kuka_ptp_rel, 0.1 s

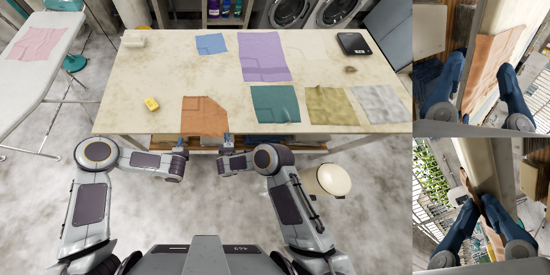R joints 89 -6 30 91 55 76 -64, 481 -103 821, 97 1 -25, -25 0 -97, 1. L joints 94 16 55 116 69 66 -76, 423 121 854, 83 1 -56, 56 0 83, 40. Torso joints 462. Base. Head 0 69. Camera 216 0 1479, 36 0 -93, 0 -100 0

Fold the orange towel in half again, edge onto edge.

R: GRIP(0.0)
L: PTP_REL {A1 -1.77, A2 -2.08, A3 -2.72, A4 -3.10, A5 -1.66, A6 4.25, A7 1.04}
